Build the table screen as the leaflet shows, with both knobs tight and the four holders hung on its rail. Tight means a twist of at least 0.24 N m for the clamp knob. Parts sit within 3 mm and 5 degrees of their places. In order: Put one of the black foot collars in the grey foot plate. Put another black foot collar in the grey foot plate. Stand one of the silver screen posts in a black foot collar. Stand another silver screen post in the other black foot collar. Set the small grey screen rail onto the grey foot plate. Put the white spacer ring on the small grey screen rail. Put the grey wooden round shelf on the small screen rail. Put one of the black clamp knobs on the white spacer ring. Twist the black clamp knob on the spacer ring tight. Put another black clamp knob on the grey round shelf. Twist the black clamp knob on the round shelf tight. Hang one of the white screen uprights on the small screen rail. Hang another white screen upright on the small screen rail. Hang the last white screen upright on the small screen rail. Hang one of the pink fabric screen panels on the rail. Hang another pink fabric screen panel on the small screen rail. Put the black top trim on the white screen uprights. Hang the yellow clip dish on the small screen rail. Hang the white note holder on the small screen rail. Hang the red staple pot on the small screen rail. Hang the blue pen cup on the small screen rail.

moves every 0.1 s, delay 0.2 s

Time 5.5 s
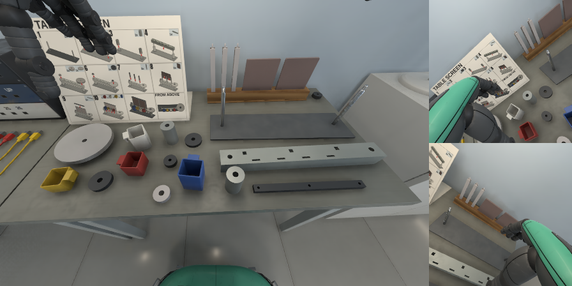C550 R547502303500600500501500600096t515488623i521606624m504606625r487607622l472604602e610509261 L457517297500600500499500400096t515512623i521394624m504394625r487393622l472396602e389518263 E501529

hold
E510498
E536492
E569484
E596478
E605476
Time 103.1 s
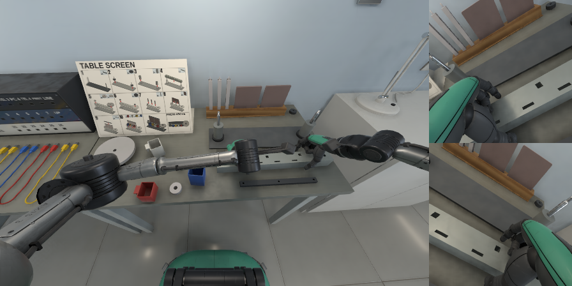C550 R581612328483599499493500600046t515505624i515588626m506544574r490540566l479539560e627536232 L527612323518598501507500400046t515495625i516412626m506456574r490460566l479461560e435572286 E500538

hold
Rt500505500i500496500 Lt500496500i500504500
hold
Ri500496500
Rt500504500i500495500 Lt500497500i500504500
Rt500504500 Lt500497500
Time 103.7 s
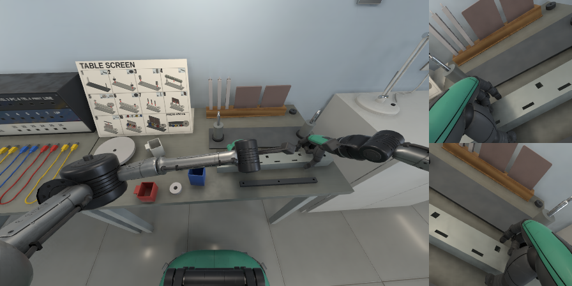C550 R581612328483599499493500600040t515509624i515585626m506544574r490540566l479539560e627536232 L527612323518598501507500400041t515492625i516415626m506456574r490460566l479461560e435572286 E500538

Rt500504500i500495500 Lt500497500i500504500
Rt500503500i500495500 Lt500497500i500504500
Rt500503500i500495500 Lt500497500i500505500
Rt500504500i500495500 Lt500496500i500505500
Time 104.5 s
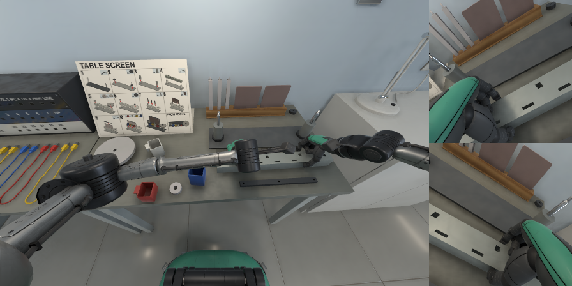C550 R581612328483599499493500600029t515515624i515574626m506544574r490540566l479539560e627536232 L527612323518598501507500400029t515485625i516425626m506456574r490460566l479461560e435572286 E500538

Rt502522496i502481495m500500497r500500497l501500497 Lt500492499i500511498m500500499r500500499l500499499
Rt502525495i503478494m500500497r500500497 Lt501483497i502519496m500500497r500500497l500500497
Rt502525495i503477494m500500497r500500497l501501497 Lt502477495i503525493l501500497
Rm500500497r500500497 Lm500500497r500500497l501500497
Rm500500497r500500497l500500498 Lt502476495m500500497r500500497l501499497
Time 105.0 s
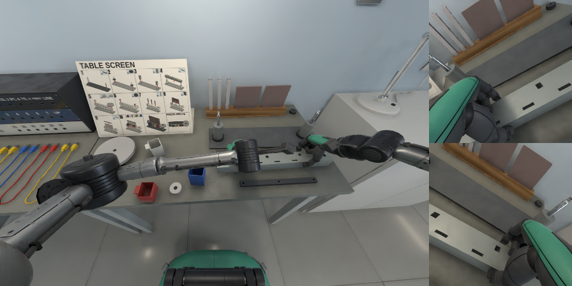C550 R581612328483599499493500600026t515517624i515572625m506544571r490540563l479539557e627536232 L527612323518598501507500400026t515483624i515427625m506456573r490460565l479461559e435572285 E500538

Rm500500497r500500497l500500498 Lm500500497r500500497
Lm500500497r500500497l500500498
Rm500500497r500501497l500501498 Lt501477495i503524493m500500497r500500497l500500498
hold
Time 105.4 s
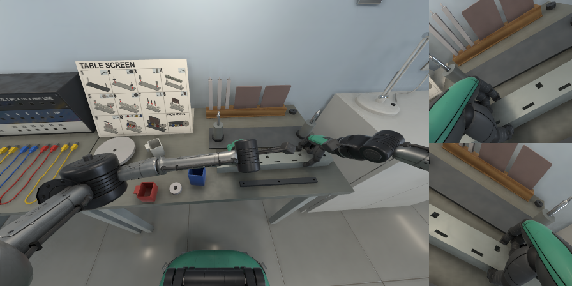C550 R581612328483599499493500600026t515517624i515572625m506544567r490540560l479540554e627536232 L527612323518598501507500400025t515482624i515427625m506456569r490460561l480460555e435572285 E500538

Lm500500497r500499498l500499498
R500497500m500501498r500501499l500501499 L499497500
R500493499 L499492500
R500486499 L499485500m500499498r499499499l500499499
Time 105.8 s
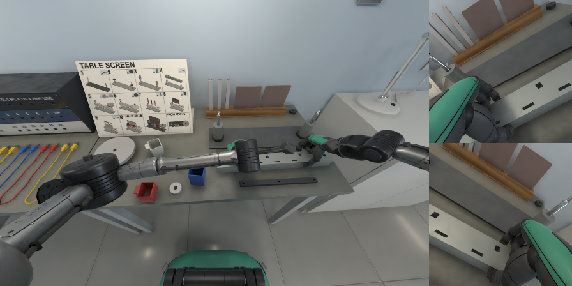C550 R581612328483599499493500600026t515517624i515572625m506544564r490541557l479541552e627536232 L527612323518598501507500400025t515482624i515427625m506456566r491459558l479460552e435572285 E500538

R500479500r500501499l500500499 L499479499
R501474500 L499474499
R501471499 L499471499r500499499
R501469500 L499469500e502487508
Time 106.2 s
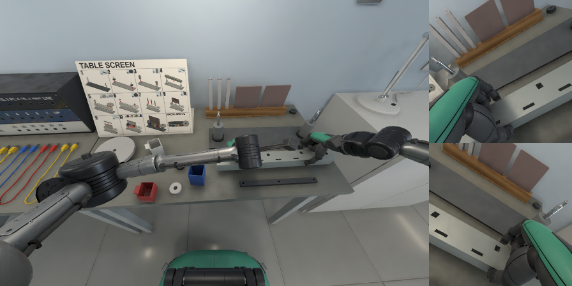C550 R581609328483599499493500600026t515517624i516572625m506545563r490542557l478542551e627534231 L527609323518598501507500400026t515482624i515427625m506455563r490458557l479459551e435571286 E500538

R500468501 L500469501e503486508
R499467503 L500468504e504486507
R499466504 L499467506500501500500e504486507
R498466506 L499467507e504486507
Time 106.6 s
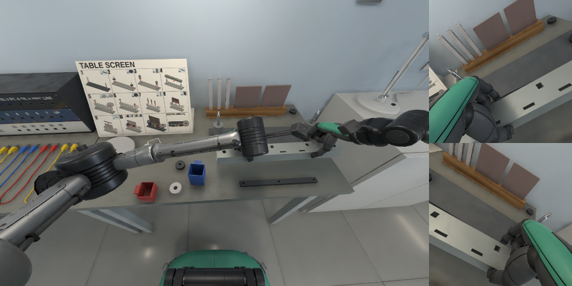C550 R581596328483599499493500600026t515517624i516572625m506545563r490543556l478542551e627529229 L526596323518598501508500400026t515482624i515427625m506455563r490458556l479459551e436566289 E500538

R498469508500501500500 L499469508e504486507
R498472510 L499471511e503483507
R499476510 L499475511500501500500e499479508
R498480511 L498480512e497478507
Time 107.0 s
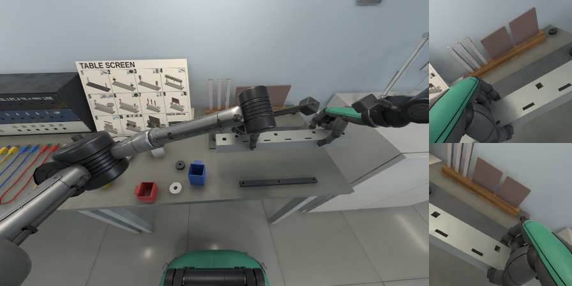C550 R581583330483599499493500600026t515517624i515572625m506545563r490543556l478542551e627529230 L526583326518598501507500400026t515482624i515427625m506455563r490458556l479459551e438561292 E500538

R496484513500501500500 L497484515500501500500
R495486518 L495486520
R494487523500501500500e493524528 L494488526500501500500
R494489527500501500500 L493489530501502500500
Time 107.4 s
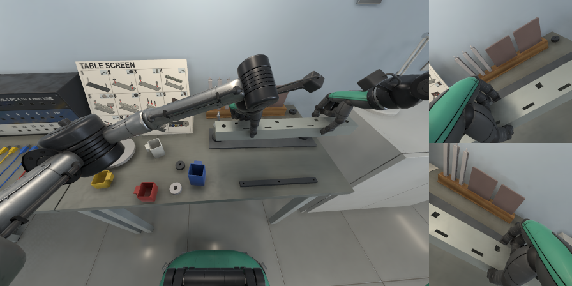C550 R580576335483599499494500600026t515517624i515572625m506545563r490543556l478542551e626535235 L526576331517598501506500400026t515482624i515427625m506455563r490458556l479459551e437553294 E500538

R494490530 L493491532
R495493529501501500500 L494494532
R498496528 L497497529e504492502
R500500525 L499500526e505493501
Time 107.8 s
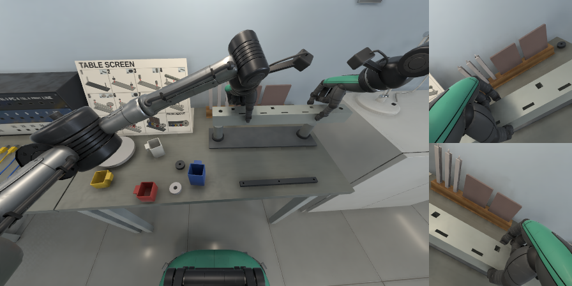C550 R578570346482598499496500600026t515517624i515572625m506545563r490543556l478542551e622545247 L523570343517599501504500400026t515482624i515427625m506455563r490458556l479459551e437550295 E500538

R500502522 L499503522
R500504518 L499504519
R500505513 L499505514
R500502509 L499503508
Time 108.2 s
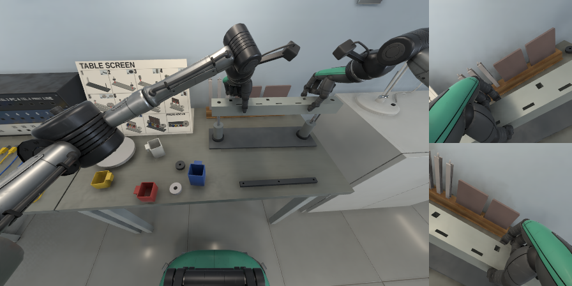C550 R577571357482598499496500600026t515517624i515572625m506545563r490543556l478542551e617549258 L522571355517599500503500400026t515482624i515427625m506455563r490458556l479459551e440548296 E500538

L499501503
hold
hold
R501499499
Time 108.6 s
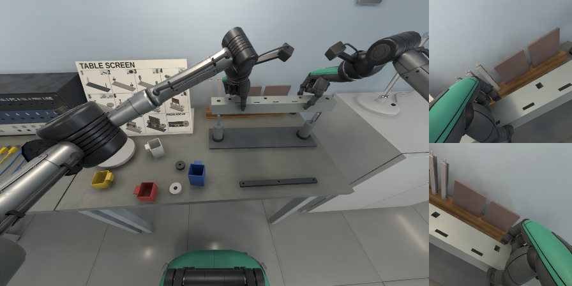C550 R577573361482598500496500600026t516517624i515572625m506545563r490543556l478542551e615551261 L522573359517598501504500400026t515482624i515427625m506455563r490458556l479459551e441548296 E500538

Rt500524494
E499499
R500498499 E484494
E458484
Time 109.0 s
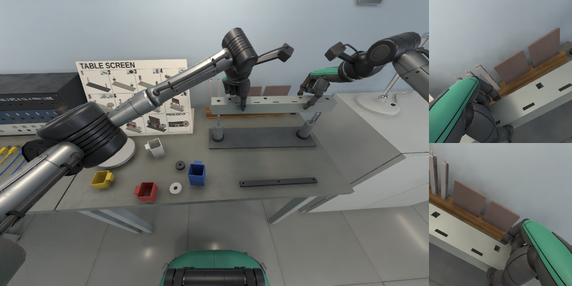C550 R577573361482598500496499600026t516517624i516572625m506545563r490543556l478542551e615551261 L522573359517598501504500400026t515482624i516427625m506455563r490458556l479459551e441548296 E500538

E430475
E417470
E427474
hold
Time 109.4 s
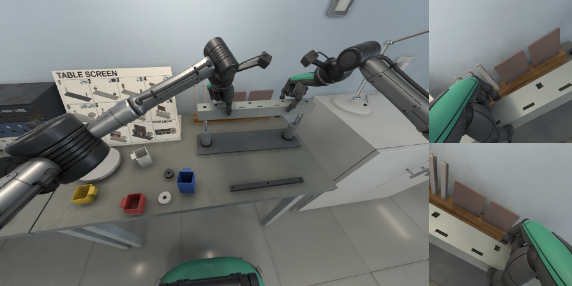C548 R567572368483598498488499599026t515517624i516572626m506545563r490543556l478542551e613550271 L512572361517598503512500401026t515482624i516427625m506455563r490458556l479459551e437547290 E493535

hold
hold
hold
hold
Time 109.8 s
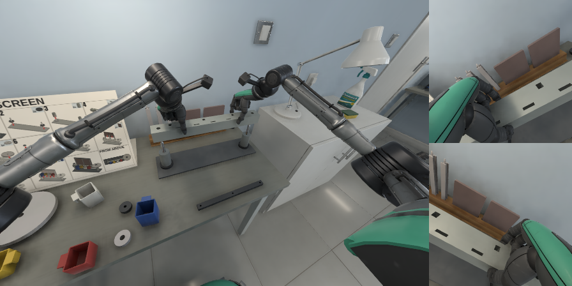C541 R523575379484598494462499592026t515517624i516572626m506545563r490543556l478542551e594554299 L473576358516598507539500408026t515482624i516427625m506455563r490458556l479459551e419551270 E479530

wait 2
R501499499 L500499499
R502500499 L501500499
R502502499 L501502498500501500500
R502503499 L501503498
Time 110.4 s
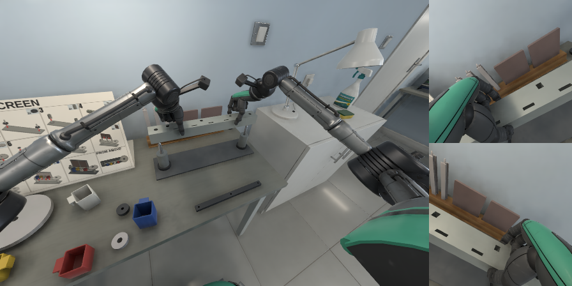C541 R529577380484598494461499592026t515517624i516572626m506545563r490543556l478542551e601555300 L479578358516598507539500408026t515482624i516427625m506455563r490458556l479459551e426552269 E478530

R501503499 L500503498
R501502499 L500502499
R500502499 L500502499
R500502499 L500502500
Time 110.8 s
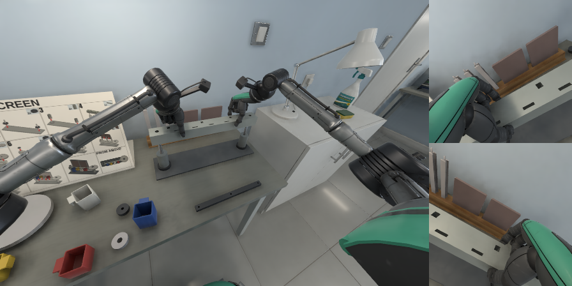C541 R530579379484598494461499592026t515517624i516572626m506545563r490543556l478542551e601556299 L479579358516598507539500408026t515482624i516427625m506455563r490458556l479459551e426553269 E478530

R500503499 L500502500
R501502500 L500502500
R500502500 L500502499
R500502499 L500502499
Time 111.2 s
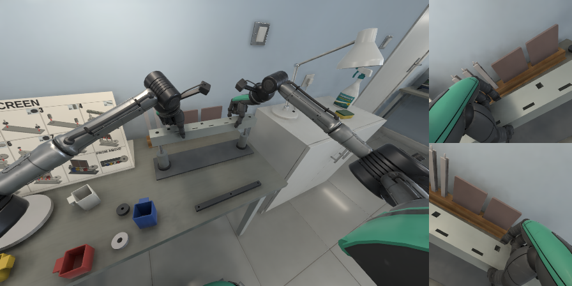C541 R530581379484598494461499592026t515517624i515572626m506545563r490543556l478542551e602556299 L479581358516598507539500408026t515482624i515427625m506455563r490458556l479459551e426554269 E478530

R500502499 L499502499
R500502499 L500502499
R500502500 L500502499
R500503500 L500503499
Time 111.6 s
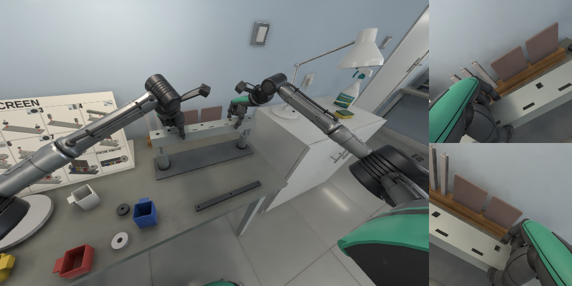C541 R530582379484598494461499592026t515517624i515572626m506545563r490543556l478542551e602557298 L479582358516598507539500408026t515482624i515427625m506455563r490458556l479459551e426555269 E478530

R500502499 L500502499
R501503499 L500503499
R501502500 L500502500
R500502500 L500502500
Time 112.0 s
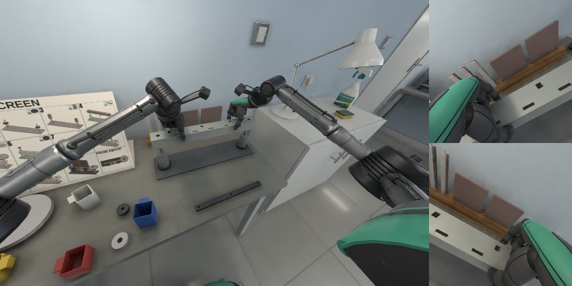C541 R530584380484598494461499592026t515517624i515572626m506545563r490543556l478542551e602557298 L479584358516598507539500408026t515482624i515427625m506455563r490458556l479459551e426556269 E478530

R500502500 L500503499
R501503499 L500503499
R501503499 L500503499
R501503499 L500503499
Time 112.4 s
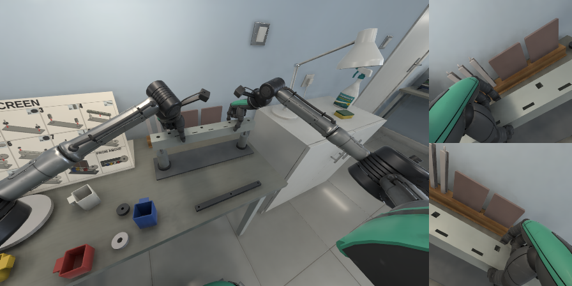C541 R530586380484598494461500592026t515517624i515572626m506545563r490543556l478542551e602558298 L479586358516598507539500408026t515482624i515427625m506455563r490458556l479459551e426556268 E478530

R501503499 L500504499
R501504500 L500503499
R501504500t499523495i503476493 L500503499
R501504500 L500503500
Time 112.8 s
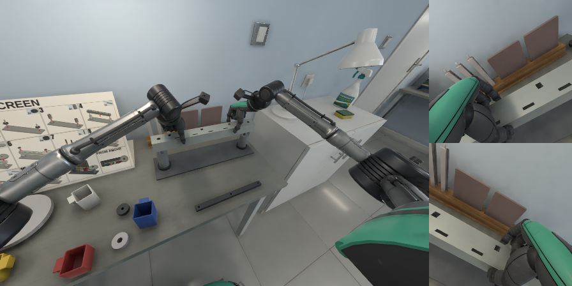C541 R530587379484598494461499592026t515517624i515572626m506545563r490543556l478542551e602558298 L479588358516598507539500408026t515482624i515427625m506455563r490458556l479459551e426557268 E478530

R501503499 L500504500
R501503500 L500503499
R501503500 L500504499
R501502500 L500504499
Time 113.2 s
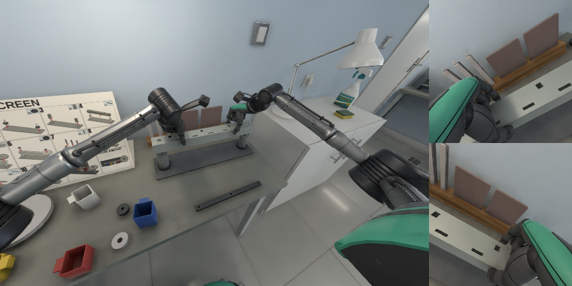C541 R530590380484598494461499592026t515517624i516572626m506545563r490543556l478542551e602559297 L479590358516598507539500408026t515482624i515427625m506455563r490458556l479459551e426558268 E478530

R502503499 L500504499
R502503499 L500503499
R502504500 L500503499e499499500
R501504500 L500504500e499499500
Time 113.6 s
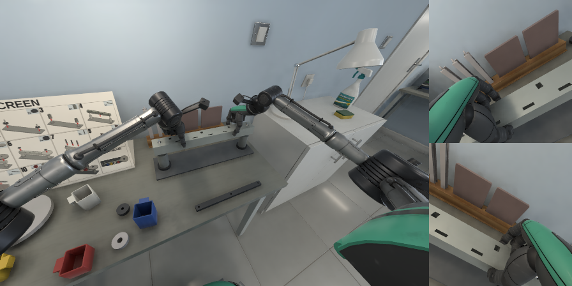C541 R530591380484598494461499592026t515517624i516572626m506545563r490543556l478542551e602559297 L479592358516598507539500408026t515482624i515427625m506455563r490458556l479459551e426559267 E478530

R501503500 L500504500e499500500
R501502499 L500503499
R501502499 L500501499
R501501500 L500501499
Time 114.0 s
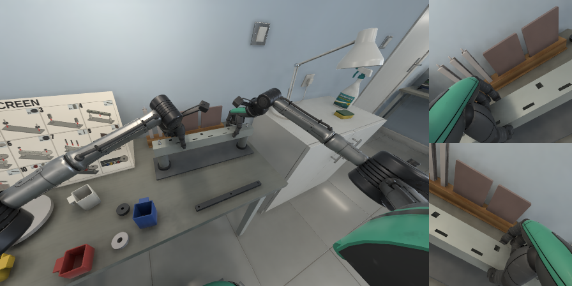C541 R530593380484598493461500592026t515517624i516572626m506545563r490543556l478542551e602560297 L479594358516598507539500408026t515482624i515427625m506455563r490458556l479459551e426559267 E478530

R501501500
L500501499
R501500499
R501500499 L500501499
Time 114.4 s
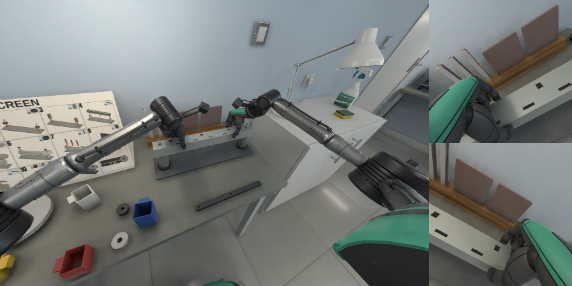C541 R530594380484598494461499592026t515517624i516572626m506545563r490543556l478542551e602560297 L479595358516598507539500408026t515482624i515427625m506455563r490458556l479459551e426560267 E478530

R501500500
R501500500 L500501499
R501501500
hold
hold
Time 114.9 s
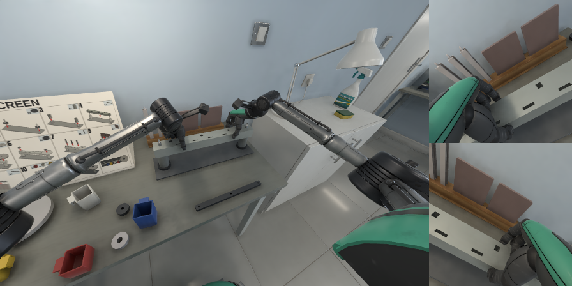C541 R530595380484598494461499592026t515517624i516572626m506545563r490543556l478542551e602560297 L479595358516598507539500408026t515482624i515427625m506455563r490458556l479459551e426560267 E478530

R500499500 L500499500
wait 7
Rt500519496i502481495 Lt501481496i502519495
Rt500507499i501493499 Lt500493499i500507499
Rt500499500i500501500 Lt500501500i500499500
Rt500499500i500501500 Lt500501500
Rt500499500i500502500 Lt500501500i500498500
Rt500498500i500502500 Lt500502500i500498500
Rt500496500i500506500m500500501r500500501l500500501 Lt500505500i500495500m500500501r500500501l500500501
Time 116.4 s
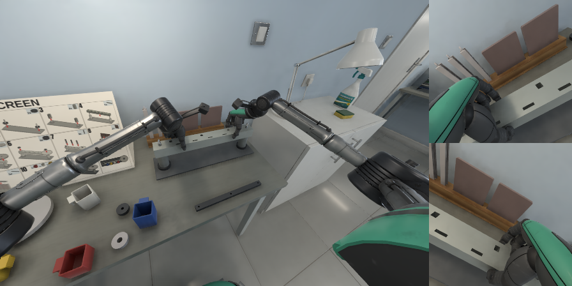C541 R530595380484598494461499592030t515515624i516574626m506545563r490543556l478542551e602560297 L479595358516598507539500408029t515485624i515425625m506455563r490458556l479459551e426560267 E478530

Rt500491500i500510500m500499505r500500503l500499504 Lt500509500i500490500m500501505r500500503l500501503
Rt500495500m500500506r500499503l501497504 Lt500506500i500492500m500501506r500501503
Ri499505500m500500506r500498507l500499504 Lm500500506r500502506l500502505
Rm500500506l500500503 Lm500500506l500501504
Rm500499505r500500504l500500503 Lt500499500m500500505r500500504
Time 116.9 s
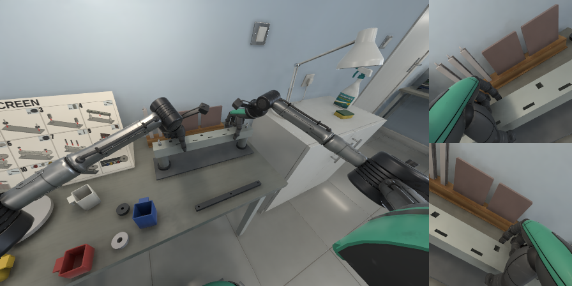C541 R530595380484598494461499592041t515508624i516584626m506544567r490542559l478540554e602560297 L479595358516598507539500408041t515492624i515416626m506456567r490458559l478459553e426560267 E478530

Rr500500502 Lt500499500r500500502l501500502
Rr500500502l501500502 Lm500500502r500500502
Ll500500502
Lr500500501
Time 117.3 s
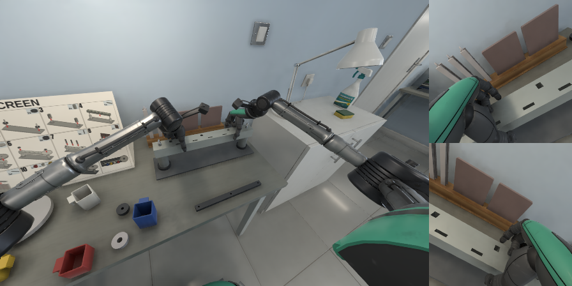C541 R530595380484598494461499592041t515508624i515585626m506544574r490541565l478539558e602560297 L479595358516598507539500408041t515492624i515415625m506456574r490459565l479461558e426560267 E478530

Rl500499501 Lr500500501l500500501
hold
R500497499 L501493499
R501494499 L501486498
R501489500 L501476499
R500486500 L500470499
R499483500 L499472498500501500500
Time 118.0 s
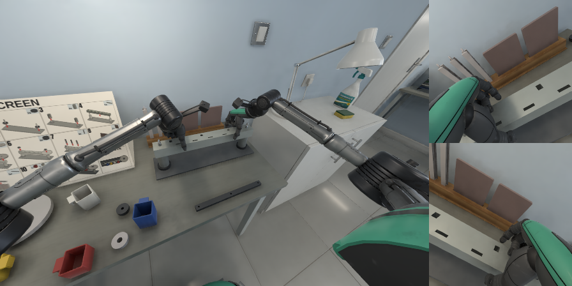C541 R530594379484598494461500592041t515508624i515585626m506544574r490541566l479539560e602560297 L480593358516598507539500408041t515492624i515415625m506456574r490459566l479461560e426559267 E478530

R499483499 L497480495499502500500
R500482500 L493486488499504500500
R500483500 L489489480500505501500
R500484499 L484491471500505501500e472501484
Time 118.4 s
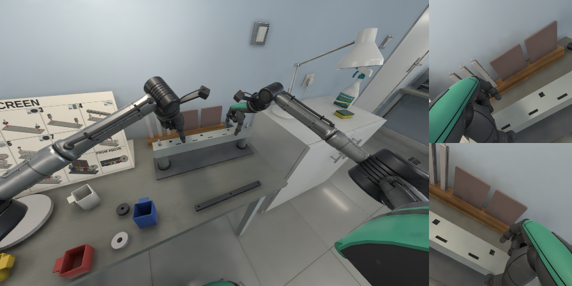C541 R530588380484598494461499592041t515508624i515585626m506544574r490541566l479539560e602558298 L479582357516598507537500407041t515492624i515415625m506456574r490459566l479461560e425555268 E478530

R500486496 L480492465499505500500e467501479
R502487494 L478493461499505500500
R504489491 L478494458499506500500
R506488489 L480496458499506500500
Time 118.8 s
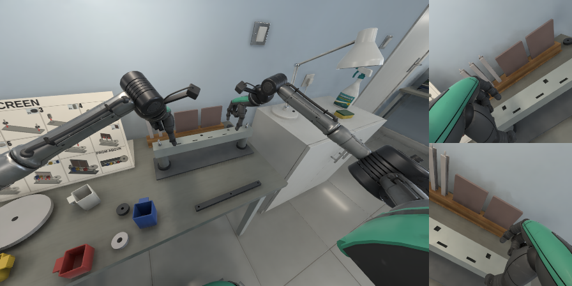C541 R530581379484598494461499592041t515508624i515585626m506544574r490541566l479539560e602557298 L473578346516599505531500405041t515492624i515415625m506456574r490459566l479461560e414556262 E478530

R507489487 L481498460499506501500
R506489485 L482500464499507501500
R507490485 L483502466499508500500
R507489484 L483505466499508500500
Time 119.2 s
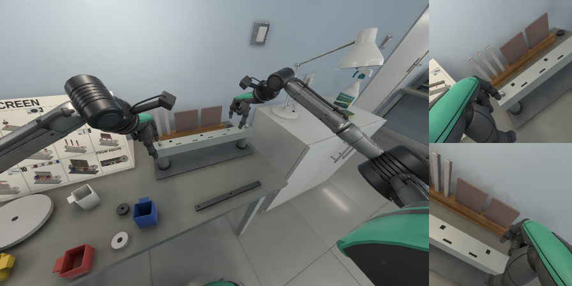C541 R532577375484598494461499592041t515508624i515585626m506544574r490541566l479539560e605555296 L465577329515599504523501403041t515492624i515415625m506456574r490459566l479461560e402558250 E478530

R507489483 L484508466499508500500
R507489482 L485510465499508501500e479497461
R508490482 L486511465499508500500
R507491484 L486513465499508500500
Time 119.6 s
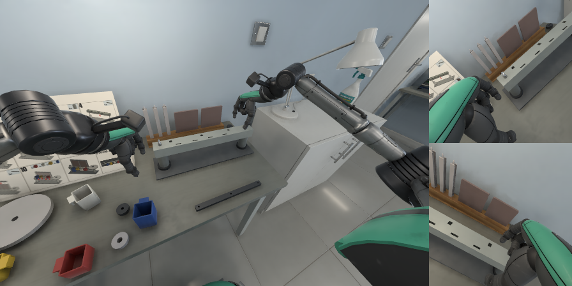C541 R534573369484598494461499592041t515508624i515585626m506544574r490541566l479539560e610551292 L458578317515599503514500401041t515492624i515415625m506456574r490459566l479461560e392559236 E478530

R506492485 L486515467500508500500
R506491486499500500500 L487516469500508501500
R506491486 L489517470499508500500
R506491486 L493518473499508500500
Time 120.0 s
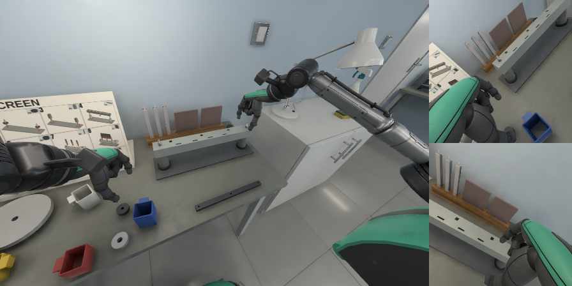C541 R537569362484598494461499592041t515508624i515585626m506544574r490541566l479539560e615547287 L452584301515599500501500400041t515492624i515415625m506456574r490459566l479461560e385557218 E478530

R506491485 L495519477500507500500
R506492485 L497522481500505500500
R506493485 L497525485499502500500
R506494486 L498519491
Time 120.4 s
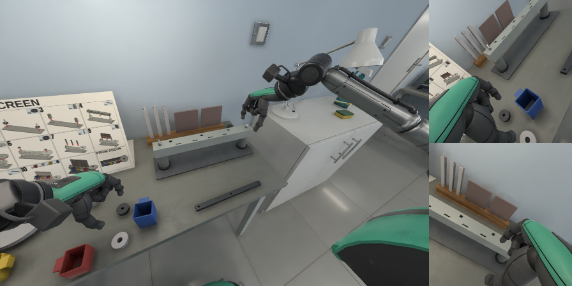C541 R540566357484598493461500592041t515508624i515585626m506544574r490541566l479539560e619541283 L448590291514599499491500400041t515492624i515415625m506456574r490459566l479461560e382552203 E478530

R505494488
R503496493
hold
hold
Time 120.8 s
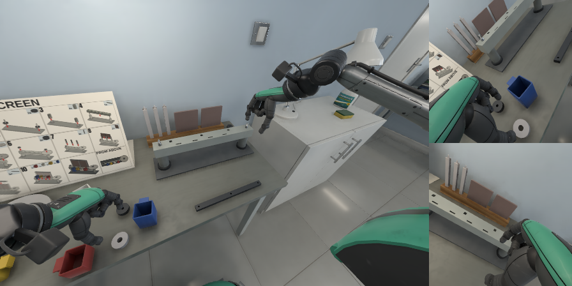C541 R542563350484598493461500592041t515508624i515585626m506544574r490541566l479539560e623534276 L447599286514599498488499401041t515492624i515415625m506456574r490459566l479461560e382551197 E478530

hold
L500500500 E507502
E529508
E561518
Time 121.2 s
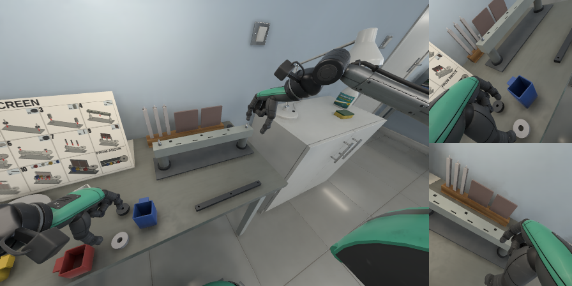C541 R542562349484598493461500592041t515508624i515585626m506544574r490541566l479539560e623533276 L447599286514599498488499401041t515492624i515415625m506456574r490459566l479461560e382551197 E478530

E592527
E609532
E605531
E581524
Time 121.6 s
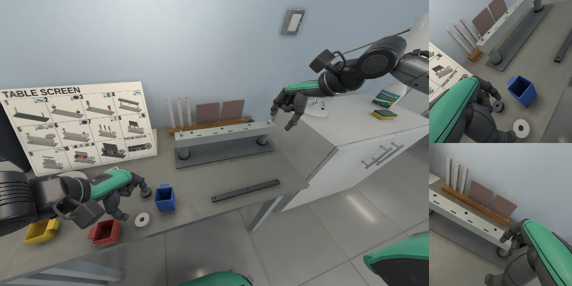C543 R555559344483598495474500596041t515508624i515585626m506544574r490541566l479539560e625530261 L452596295514599496475499403041t515492624i515415625m506456574r490459566l479461560e376548216 E489533

hold
hold
hold
hold
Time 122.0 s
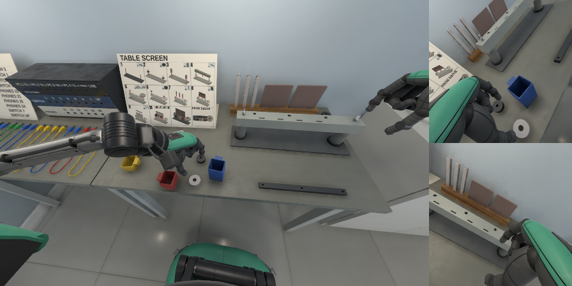C550 R596562317482598502513500599041t515508624i515585626m506544574r490541566l479539560e629533213 L482598311511599491440499420041t515492624i515415625m506456574r490459566l479461560e381550267 E510540

hold
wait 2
L499502499500502500500t500496500i500504500
L498506497500504500500t500494500i500506500m500500499r500500499
L497510496500506500500t500499500i500501500m500501500r500501500
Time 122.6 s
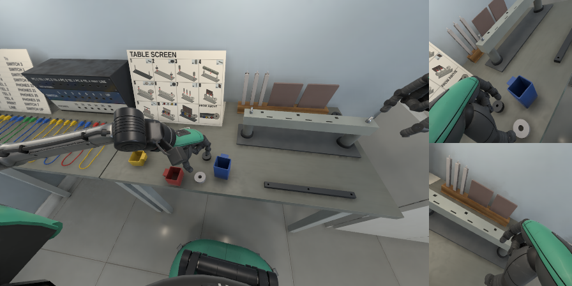C551 R600556311483598503517500599041t515508624i515585626m506544574r490541566l479539560e628527205 L486592309510599490437499423041t515492624i515415625m506456574r490459566l479461560e383545270 E512540

L497513496500507499500t500497500i500504500m500501500
L497516496501508499500t499500500i500499500m500500501r500500501
L497517496501508499500
L499518496500506500500t500501500
